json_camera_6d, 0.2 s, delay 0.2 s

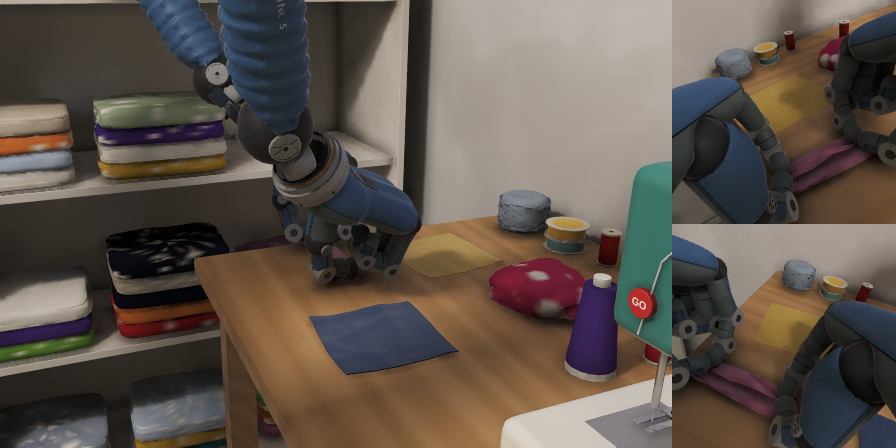R 20 71 980, -12 78 62, 90 -17 40, 0, tips 30 61 176, 34 82 179, 11 72 101, -19 69 90. L -17 32 1088, 9 100 0, -98 9 -15, 0, tips 30 -62 176, 34 -82 179, 11 -72 101, -18 -69 90. Camera 1157, 0 -94 -33
{"right": {"position": [0.020, 0.071, 0.980], "rotation": [-0.415, -0.602, 0.682, 0.902, -0.175, 0.395], "gripper": 0.000, "thumb": [0.030, 0.061, 0.176], "index": [0.034, 0.082, 0.179], "middle": [0.011, 0.072, 0.101], "ring": [-0.019, 0.069, 0.090]}, "left": {"position": [-0.017, 0.032, 1.088], "rotation": [0.146, -0.014, -0.989, -0.985, 0.093, -0.147], "gripper": 0.000, "thumb": [0.030, -0.062, 0.176], "index": [0.034, -0.082, 0.179], "middle": [0.011, -0.072, 0.101], "ring": [-0.018, -0.069, 0.090]}}

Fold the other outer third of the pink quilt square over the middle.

{"right": {"position": [0.020, 0.068, 0.978], "rotation": [-0.415, -0.601, 0.683, 0.902, -0.174, 0.396], "gripper": 0.000, "thumb": [0.031, 0.070, 0.171], "index": [0.035, 0.073, 0.173], "middle": [0.011, 0.072, 0.102], "ring": [-0.019, 0.069, 0.090]}, "left": {"position": [-0.017, 0.028, 1.087], "rotation": [0.146, -0.013, -0.989, -0.985, 0.092, -0.146], "gripper": 0.000, "thumb": [0.031, -0.071, 0.172], "index": [0.036, -0.072, 0.173], "middle": [0.011, -0.072, 0.101], "ring": [-0.018, -0.069, 0.090]}}
